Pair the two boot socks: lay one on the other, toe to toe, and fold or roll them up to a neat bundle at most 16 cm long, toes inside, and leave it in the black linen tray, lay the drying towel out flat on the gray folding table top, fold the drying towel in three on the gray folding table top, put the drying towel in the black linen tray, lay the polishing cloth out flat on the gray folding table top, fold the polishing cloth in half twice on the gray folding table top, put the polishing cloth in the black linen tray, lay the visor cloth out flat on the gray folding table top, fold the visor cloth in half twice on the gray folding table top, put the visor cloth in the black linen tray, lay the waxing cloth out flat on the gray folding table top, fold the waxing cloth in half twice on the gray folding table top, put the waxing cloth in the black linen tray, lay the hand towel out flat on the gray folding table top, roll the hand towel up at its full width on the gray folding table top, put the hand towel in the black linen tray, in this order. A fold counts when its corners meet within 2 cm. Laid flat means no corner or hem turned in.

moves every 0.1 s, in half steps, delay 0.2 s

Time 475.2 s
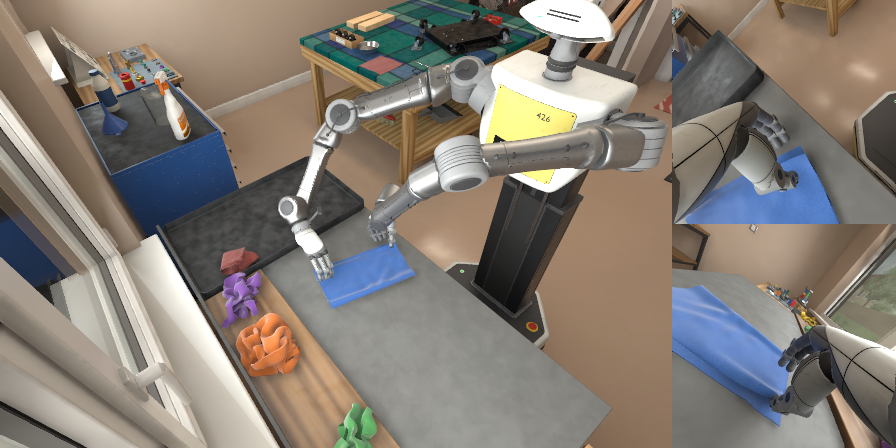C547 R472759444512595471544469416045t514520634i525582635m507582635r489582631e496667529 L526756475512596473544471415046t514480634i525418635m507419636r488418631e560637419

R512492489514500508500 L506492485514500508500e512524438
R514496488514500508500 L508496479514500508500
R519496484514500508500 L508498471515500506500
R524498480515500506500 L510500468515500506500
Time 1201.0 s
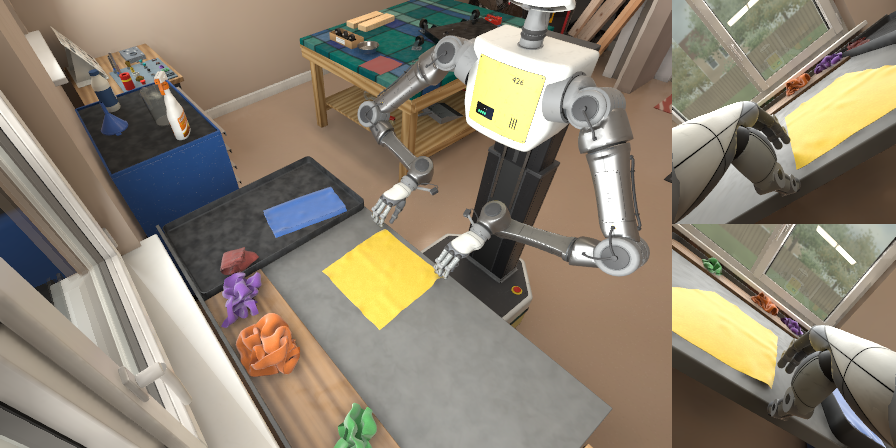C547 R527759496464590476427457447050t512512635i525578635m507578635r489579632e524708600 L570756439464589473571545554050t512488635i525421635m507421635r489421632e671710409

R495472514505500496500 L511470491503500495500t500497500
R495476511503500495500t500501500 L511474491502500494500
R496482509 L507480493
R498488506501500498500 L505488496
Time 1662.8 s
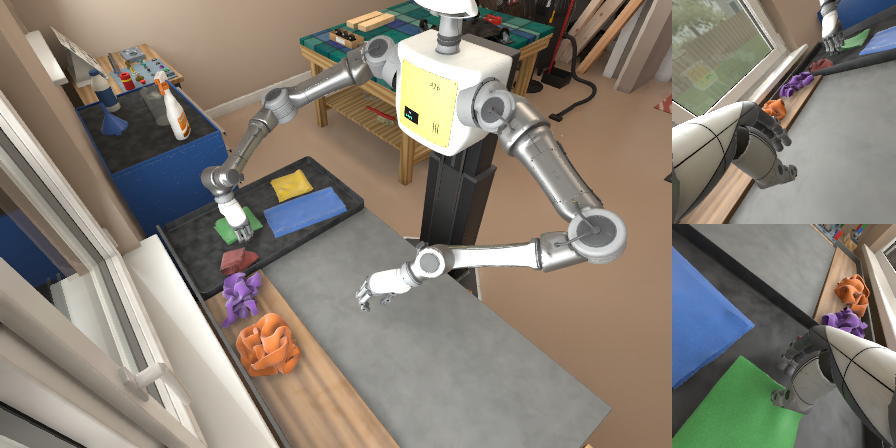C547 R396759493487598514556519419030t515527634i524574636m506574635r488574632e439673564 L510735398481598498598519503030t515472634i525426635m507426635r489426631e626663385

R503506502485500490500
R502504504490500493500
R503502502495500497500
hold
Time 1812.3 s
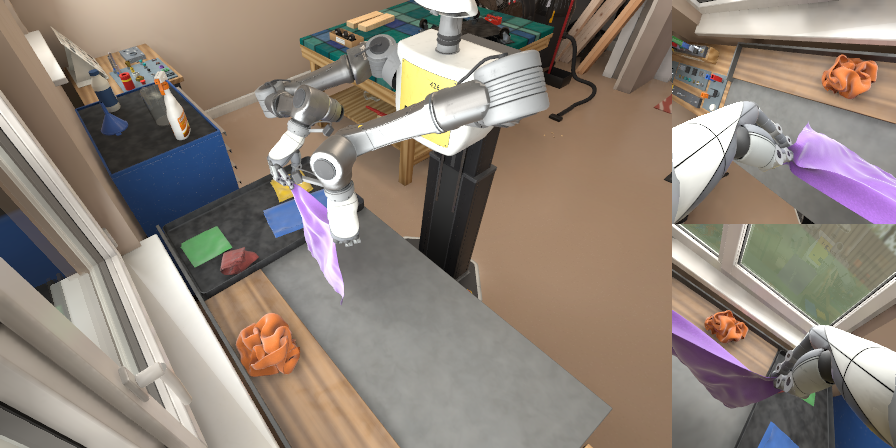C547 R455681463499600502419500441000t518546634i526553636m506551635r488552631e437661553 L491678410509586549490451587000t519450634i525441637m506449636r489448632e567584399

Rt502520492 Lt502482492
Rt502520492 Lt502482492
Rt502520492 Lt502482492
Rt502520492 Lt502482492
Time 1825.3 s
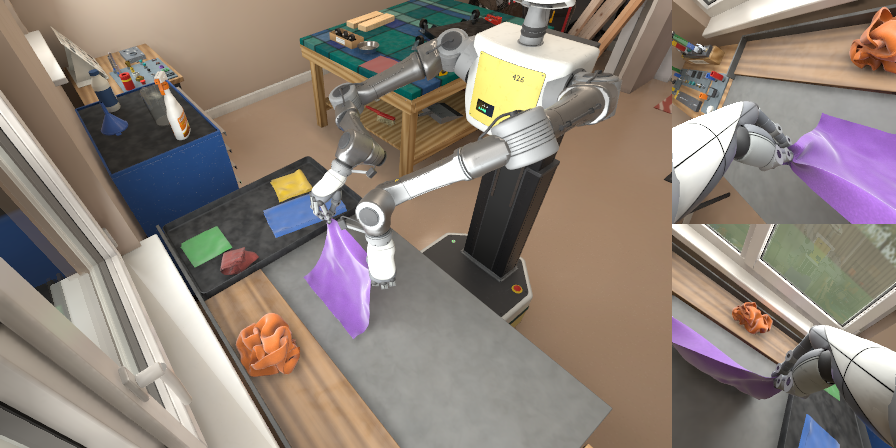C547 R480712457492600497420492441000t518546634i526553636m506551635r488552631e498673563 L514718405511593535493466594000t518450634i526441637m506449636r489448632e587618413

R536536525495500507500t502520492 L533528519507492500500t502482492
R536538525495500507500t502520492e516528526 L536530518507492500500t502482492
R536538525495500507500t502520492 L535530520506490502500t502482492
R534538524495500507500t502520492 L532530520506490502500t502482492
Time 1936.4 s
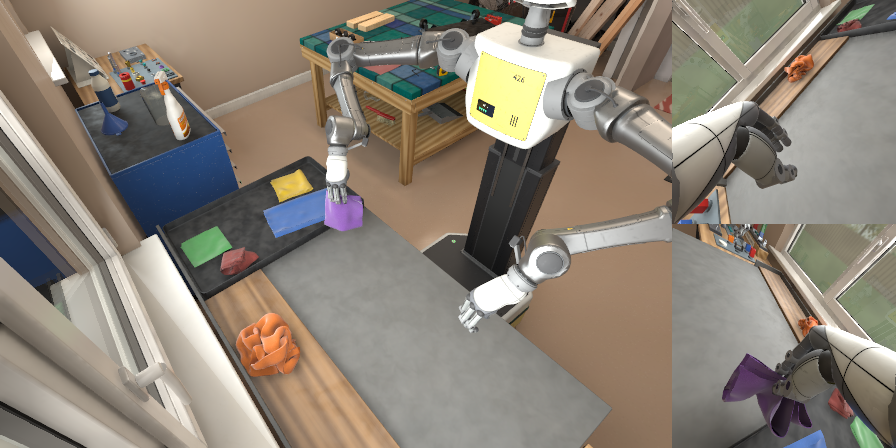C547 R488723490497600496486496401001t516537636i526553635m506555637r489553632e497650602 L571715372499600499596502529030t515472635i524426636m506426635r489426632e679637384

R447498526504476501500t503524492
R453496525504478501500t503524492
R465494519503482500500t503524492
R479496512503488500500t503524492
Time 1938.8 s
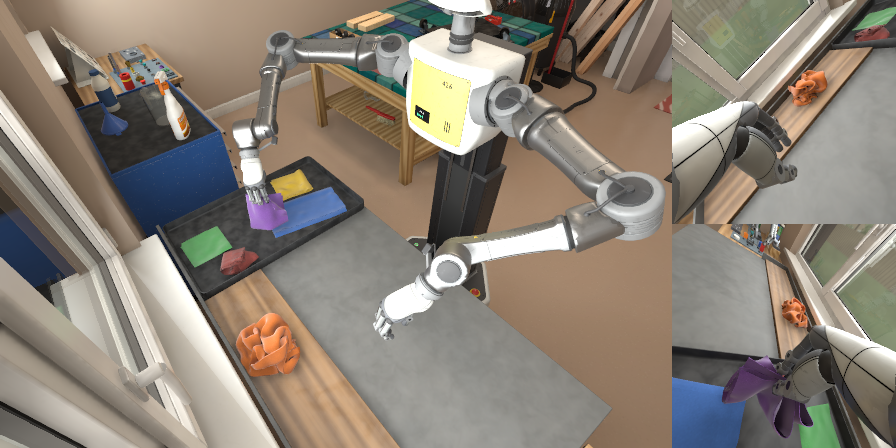C547 R420723495498600500511500401001t516537636i526553635m506555637r489553632e446638595 L518715369499600499596501529030t515472635i524426636m506426635r489426632e630637381

Rt503524492
Rt503524492
Rt503524492
Rt503524492
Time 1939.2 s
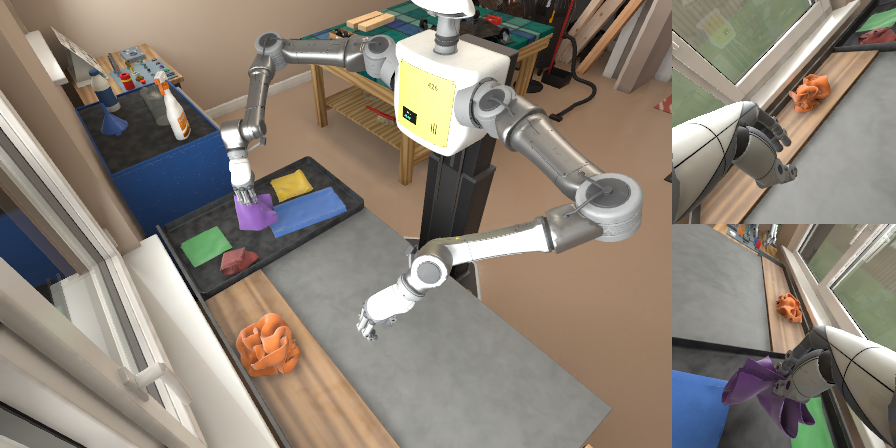C547 R413723495498600500511500401001t516537636i526553635m506555637r489553632e436638596 L511715369499600499596501529030t515472635i524426636m506426635r489426632e620637380

Rt503524492
Rt503524492
Rt503524492
Rt503524492
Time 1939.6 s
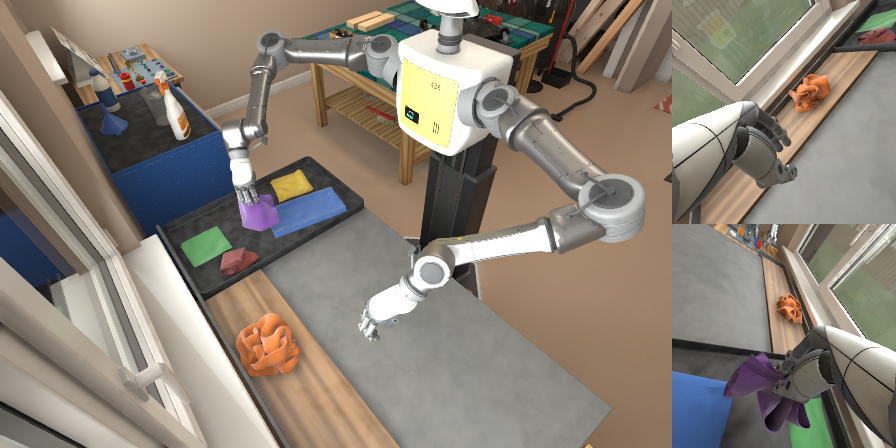C547 R413723495498600500511500401001t516537636i526553635m506555637r489553632e436638595 L511715369499600499596502529030t515472635i524426636m506426635r489426632e620637380

Rt503524492
Rt503524492
Rt503524492
Rt503524492
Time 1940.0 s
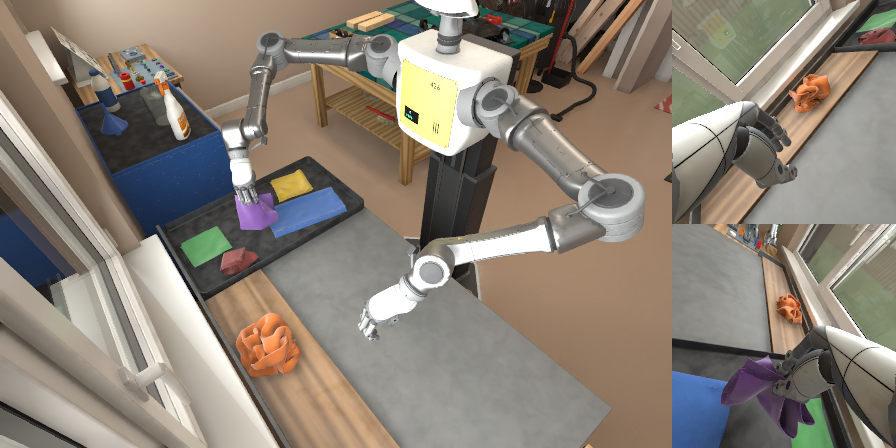C547 R413722495498600500511500401001t516537636i526553635m506555637r489553632e436638595 L512715369499600499596502529030t515472635i524426636m506426635r489426632e620637380

Rt503524492
R495498507500496500500t503524492
R487498515500492500500t503524492
R477500523500488500500t503524492
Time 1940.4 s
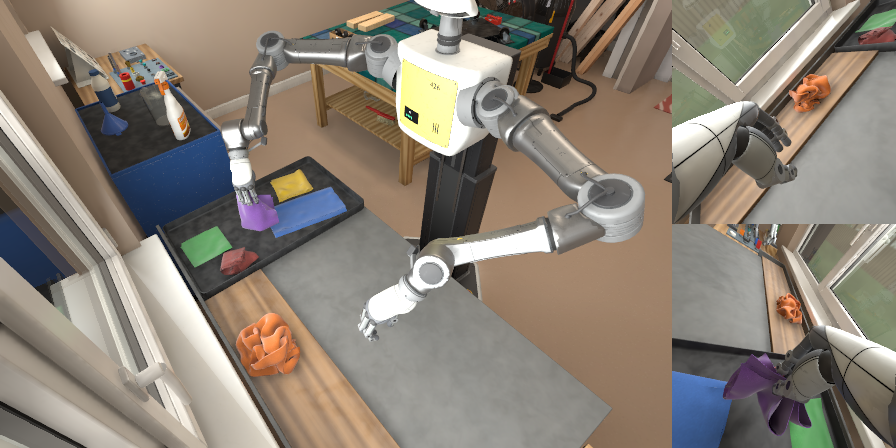C547 R413723495498600500511500401001t516537636i526553635m506555637r489553632e436638595 L511715369499600499596502529030t515472635i524426636m506426635r489426632e620637380

R468500531500482500500t503524492
R463500535500478500500t503524492
R460498536500478500500t503524492
R460498536500478500500t503524492
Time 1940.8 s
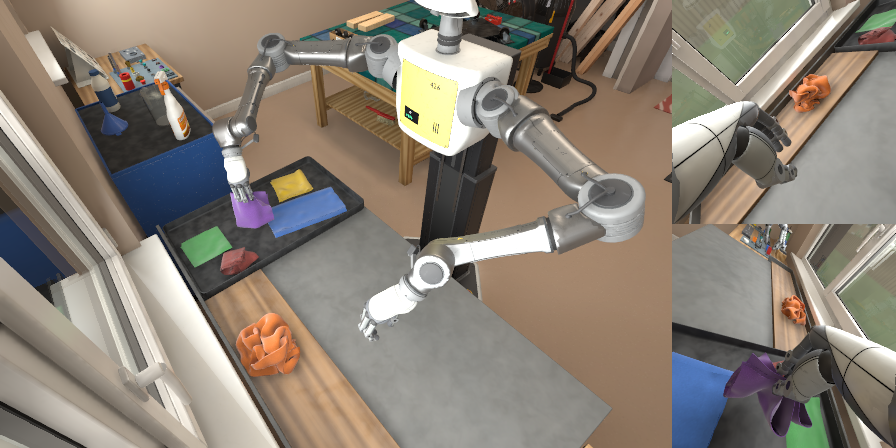C547 R407723500497600500522500402001t516537636i526553635m506555637r489553632e437640596 L511715369499600499596502529030t515472635i524426636m506426635r489426632e620637380

R462498537500478500500t503524492
R462498537502478501500t503524492e494512477
R462498537502480501500t503524492
R462500537500482500500t503524492
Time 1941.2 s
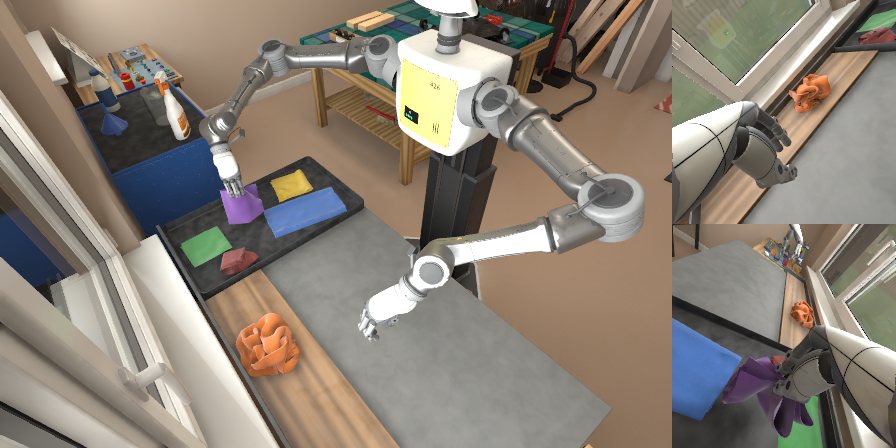C547 R398723507497600499537500407001t516537636i526553635m506555637r489553632e436644595 L511715369499600499596502529030t515472635i524426636m506426635r489426632e620637380

R462504540501486498500t503524492
R464504538503490500500t503524492
R464504538502490501500t503524492
R464506538502490501500t503524492
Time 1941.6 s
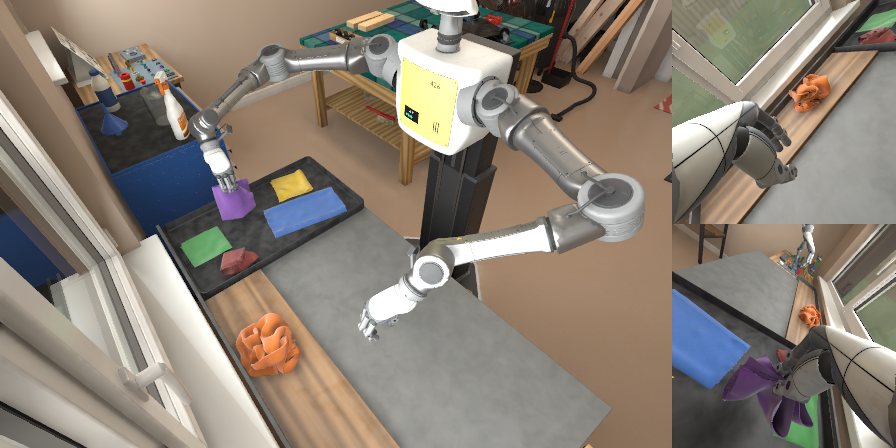C547 R390723515498600498548499413001t516537636i526553635m506555637r489553632e436646591 L511715369499600499596502529030t515472635i524426636m506426635r489426632e620637380

R464506538502490501500t503524492
R468504531502492501500t503524492
R477502523500494500500t503524492
R488500514500496500500t503524492
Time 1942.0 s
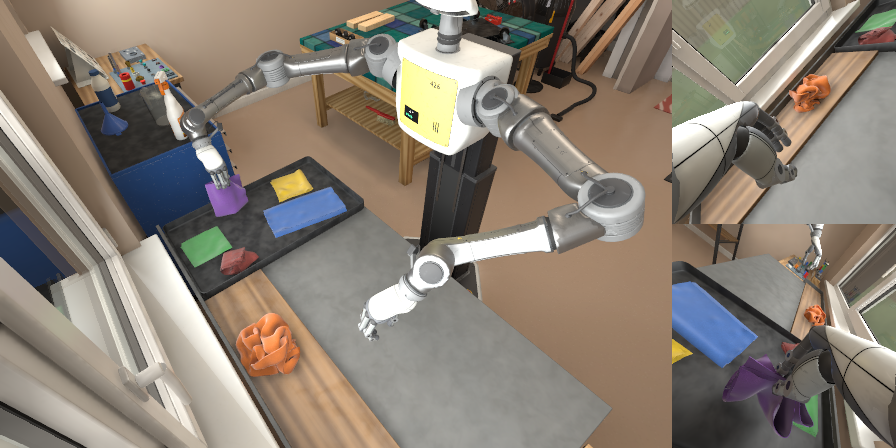C547 R381725522498600499555500416001t516537636i526553635m506555637r489553632e435650586 L511715369499600499596502529030t515472635i524426636m506426635r489426632e620637380

R497498508t503524492
Rt503524492
Rt503524492
Rt503524492
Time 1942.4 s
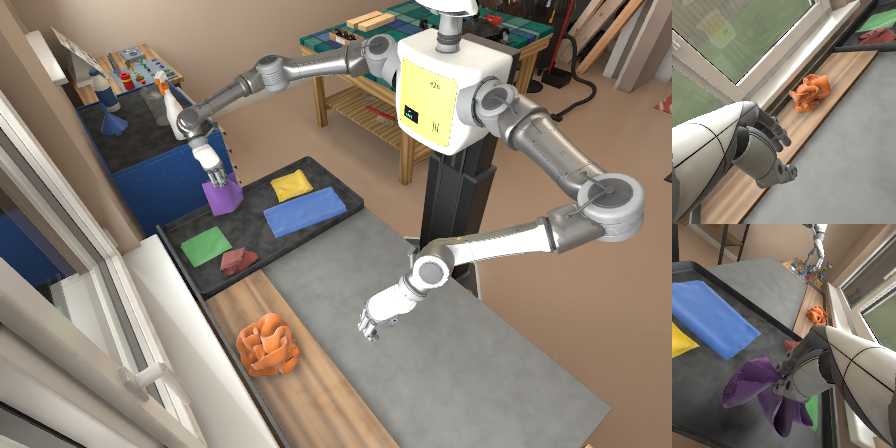C547 R379725525498600498557500418001t516537636i526553635m506555637r489553632e435651582 L511715369499600499596502529030t515472635i524426636m506426635r489426632e620637380

Rt503524492
Rt503524492
Rt503524492
Rt503524492
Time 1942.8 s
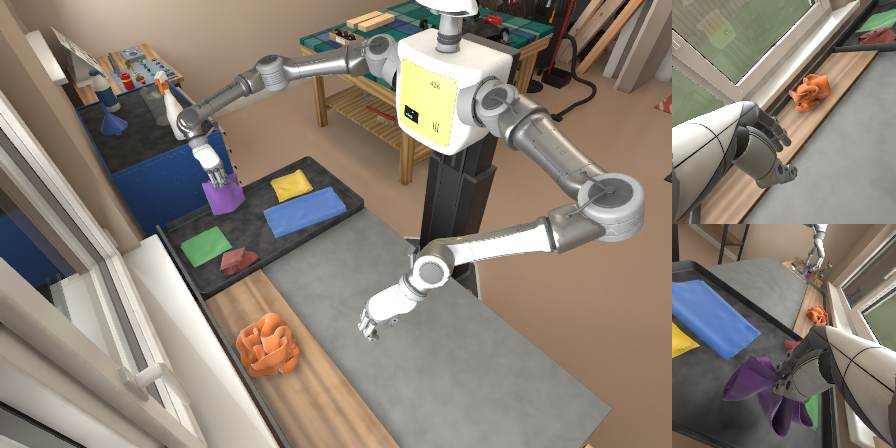C547 R378725525498600499557500418001t516537636i526553635m506555637r489553632e435651582 L511715369499600499596502529030t515472635i524426636m506426635r489426632e620637380

Rt503524492
Rt503524492
R504498501t503524492
Rt503524492
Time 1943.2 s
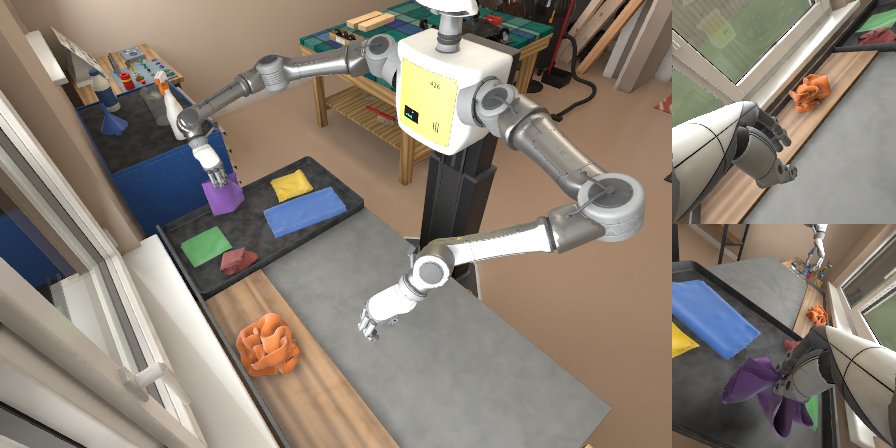C547 R379725525498600499557500418001t516537636i526553635m506555637r489553632e435651582 L511715369499600499596502529030t515472635i524426636m506426635r489426632e620637380

Rt503524492
Rt503524492
Rt503524492
Rt503524492
Rt503524492
R503502502t503524492
R504510505500498500500t503524492
R504522505t503524492e498510482
R504530505502498501500t503524492
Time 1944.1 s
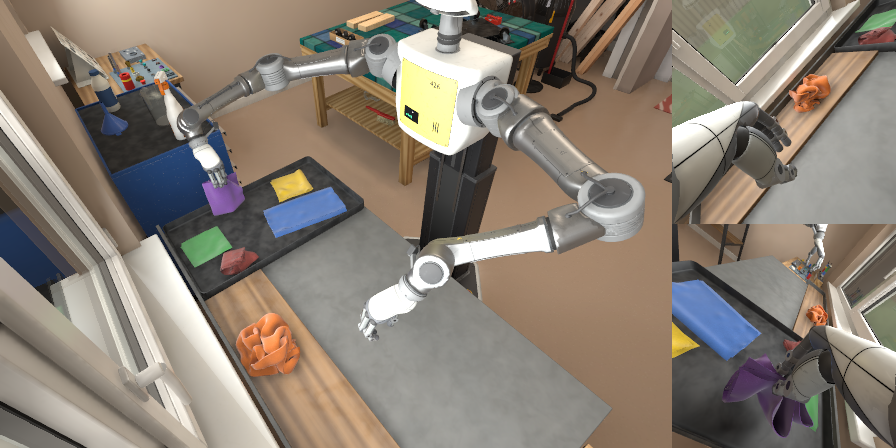C547 R379726525498600499557500417001t516537636i526553635m506555637r489553632e435651583 L511715369499600499596502529030t515472635i524426636m506426635r489426632e620637380

R506530499503498502500t503524492
R512528489503498502500t503524492
R518526481504500505500t503524492
R522524476505500506500t503524492
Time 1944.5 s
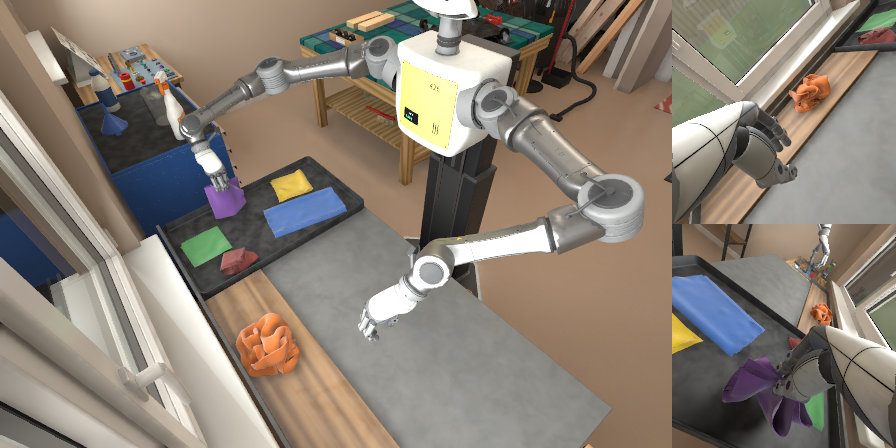C547 R379732525498600500558501418001t516537636i526553635m506555637r489553632e435653581 L511715369499600499596502529030t515472635i524426636m506426635r489426632e620638380

R522524476508500506500t503524492
R523524474511500508500t503524492
R521524473512500511500t503524492
R521522473514500512500t503524492
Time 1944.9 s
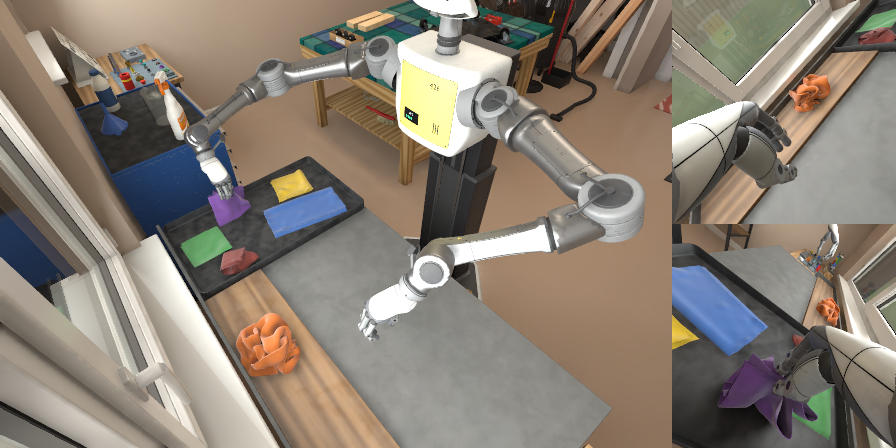C547 R383738521494600504558507419001t516537636i526553635m506555637r489553632e435655581 L511715369499600499596502529030t515472635i524426636m506426635r489426632e620638380

R523522474515500510500t503524492e499496477
R523522474513500509500t503524492
R523522474513500509500t503524492
R522524476515500510500t503524492
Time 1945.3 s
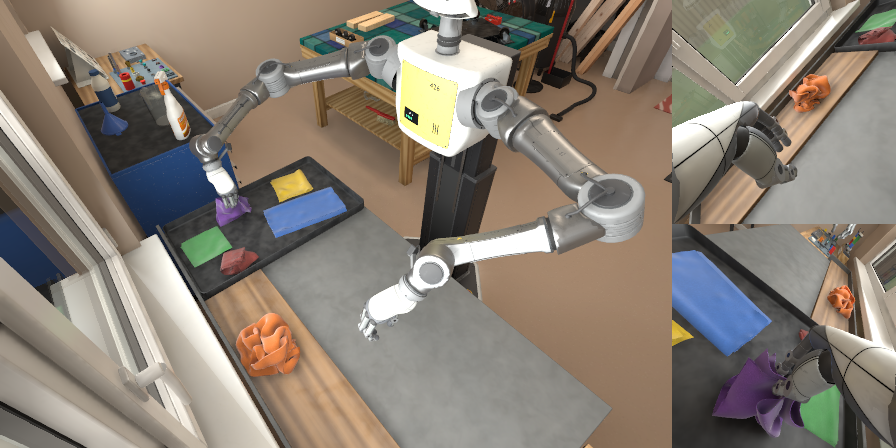C547 R386743515487598515557519420001t516537636i526553635m506555637r489553632e435655579 L511715369499600499596502529030t515472635i524426636m506426635r489426632e620637380

R520524475514498512500t503524492
R522524476514500512500t503524492
R520524478516500511500t503524492
R519524477516500511500t503524492
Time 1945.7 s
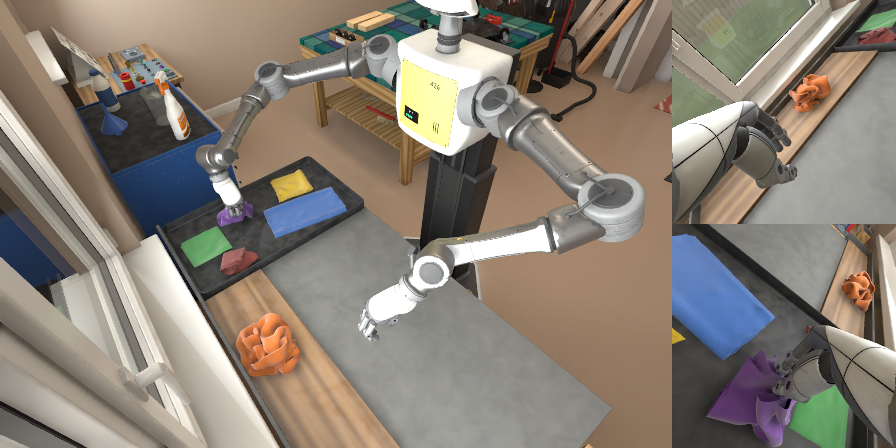C547 R390747511481595523555530422001t516537636i526553635m506555637r489553632e434655574 L511715369499600499596502529030t515472635i524426636m506426635r489426632e620637380

R519526477515500513500t503524492
R521526473515500513500t503524492e502506452
R522522472515498510500t503524492
R522516472513498509500t503524492
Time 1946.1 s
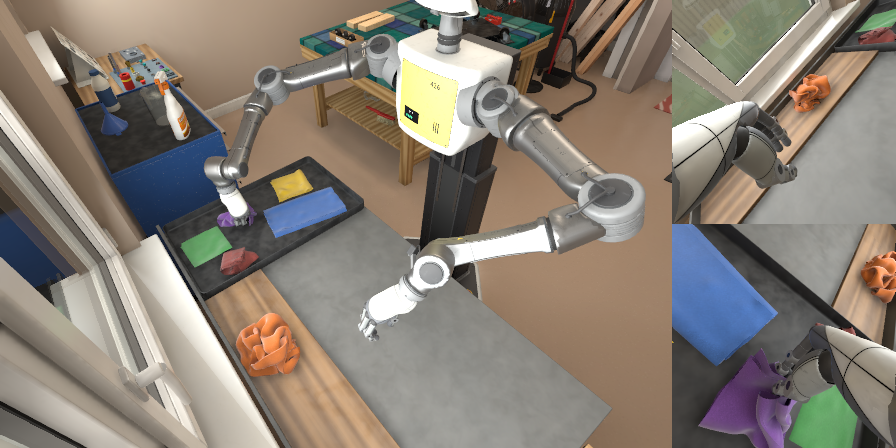C547 R394754506472589535552545427001t516537636i526553635m506555637r489553632e435657567 L511715369499600499596502529030t515472635i524426636m506426635r489426632e620637380

R522512476510500507500t503524492
R517508483507500507500t503524492
R510504492t503524492
Rt503524492
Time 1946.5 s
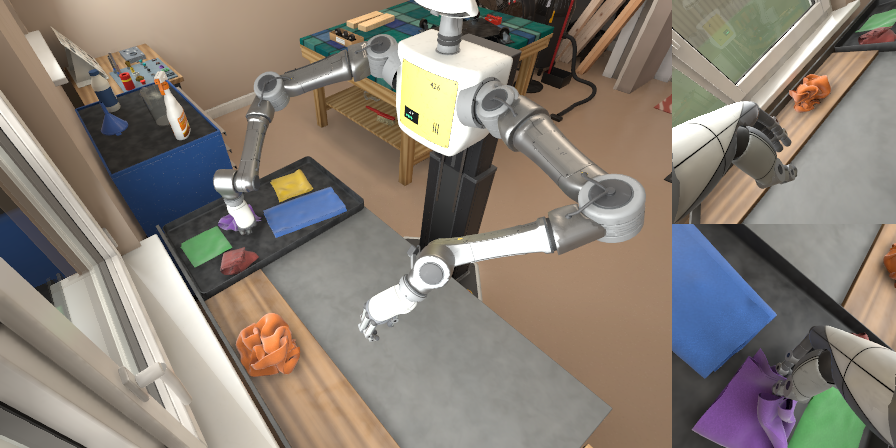C547 R398757500466583544549555432001t516537636i526553635m506555636r489553632e435658559 L511715368499600499596502529030t515472635i524426636m506426635r489426632e620637380

Rt503524492
Rt503524492
Rt503524492
Rt503524492
Rt503524492
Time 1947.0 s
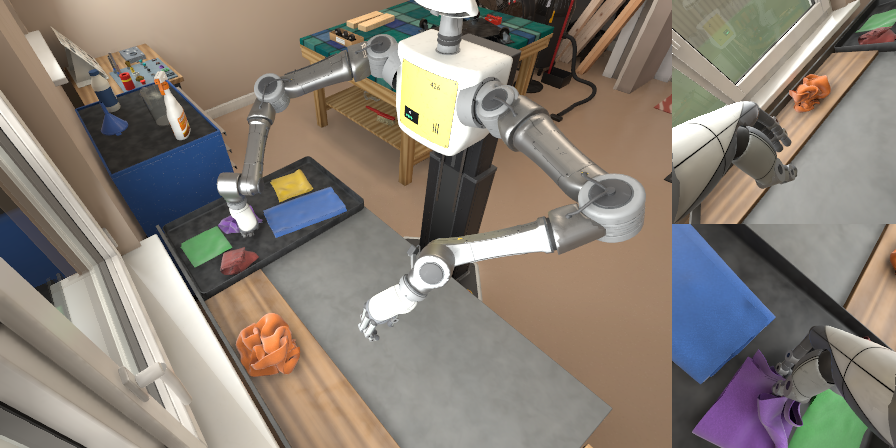C547 R399758499464582545548557433001t516537636i526553635m506555636r489553632e436658557 L511715369499600499596502529030t515472635i524426636m506426635r489426632e620637380

Rt503524492
Rt503524492
R500500503t503524492
Rt503524492
Rt503524492
Rt503524492
Rt503524492
Rt503524492
R500494503t503524492
R502488504498498499500t503524492
R501480506497496498500t503524492
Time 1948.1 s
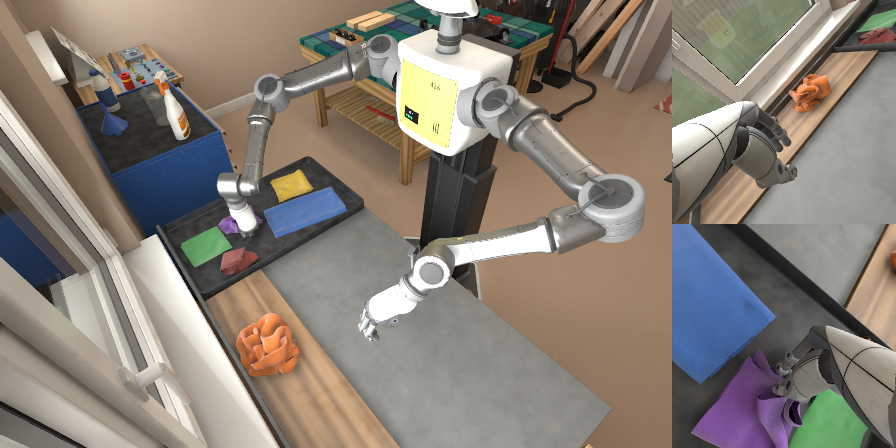C547 R399758499464582545548557433001t516537636i526553635m506555636r489553632e436658557 L511715369499600499596502529030t515472635i524426636m506426635r489426632e620637380

R501474508495496497500t503524492
R503470510493494495500t503524492
R506470512495492494500t503524492
R508472513495490494500t503524492
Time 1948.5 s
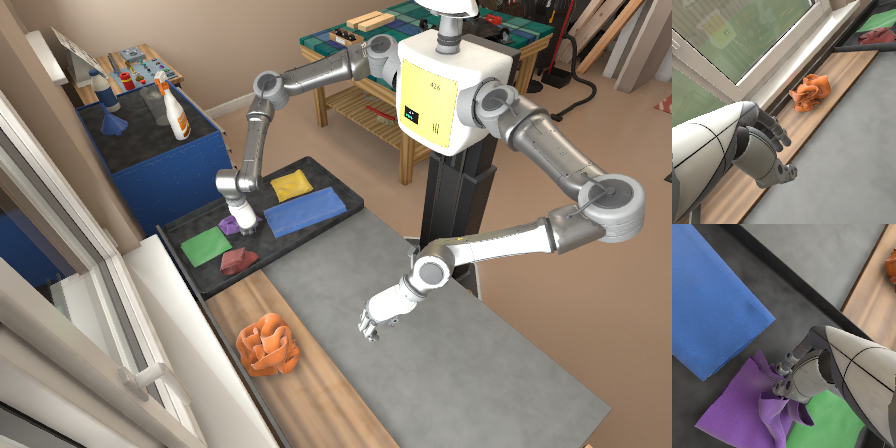C547 R399755499464583542550555433001t516537636i526553635m506555636r489553632e435656560 L511715369499600499596502529030t515472635i524426636m506426635r489426632e620637380

R511476515495486494500t503524492
R513478519495482494500t503524492
R519478521493482495500t503524492
R519480521495484497500t503524492
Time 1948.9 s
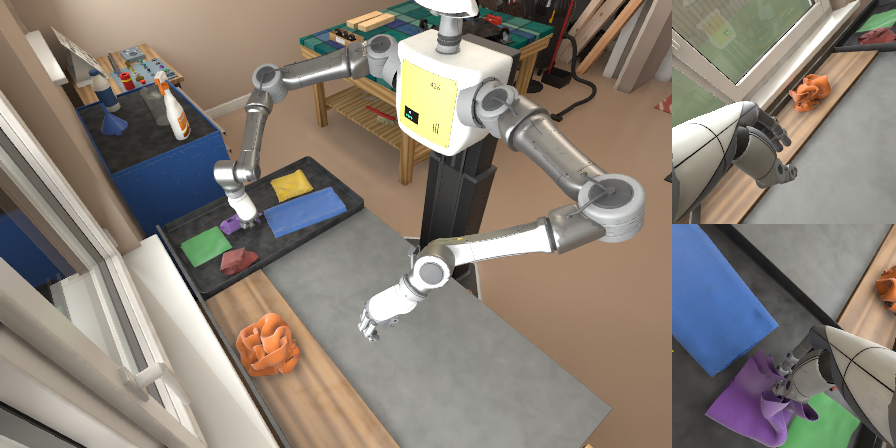C547 R400750501465586536557550435000t516537636i526553635m506555636r489553632e434653566 L511715369499600499596502529030t515472635i524426636m506426635r489426632e620637380

R518486520498486496500t503524492e498488513
R512492514498490496500t503524492
Rt503524492
Rt503524492
